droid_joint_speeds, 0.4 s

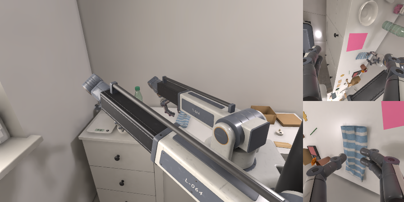R joints 52 87 198 -26 -110 -48, 289 -647 872, -56 5 -82, 82 -12 -57, 27, tips 0 -23 145, 12 21 147, -12 22 146. L joints -35 102 232 33 -92 139, 521 -327 1039, -21 -52 -83, 23 -85 47, 126, tips 0 75 145, 12 -74 147, -12 -74 147. Torso joints 601. Camera 242 363 1478, 18 -87 -46, -98 -18 -5

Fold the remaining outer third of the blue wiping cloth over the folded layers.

[0.28, 0.20, -0.082, 0.45, 0.29, -0.20, 0.61, 0.000, -0.004, 0.000, 0.000, 0.004, 0.000, 0.000, 0.006, 0.000, 0.00, 0.00, 0.000, 0.00, 0.00, 0.00, 0.00, 0.000, 0.000, 0.000, 0.000, 0.000, 0.000, 0.000, 0.000, 0.000, 0.000]
